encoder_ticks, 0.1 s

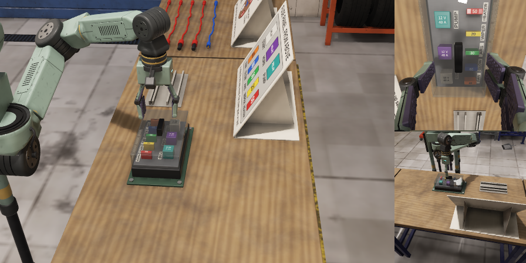R joints -83 112 61 110 58 107 58, 585 135 1028, 0 0 -100, -99 11 0, 74. Torso joints 581. Base. Camera 691 -999 1757, 0 82 -58, 100 -1 -2
1107,3326,2744,3298,2707,3262,2710,74,581,0,0,2048

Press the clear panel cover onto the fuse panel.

1101,3331,2706,3286,2686,3296,2704,101,581,0,0,2048
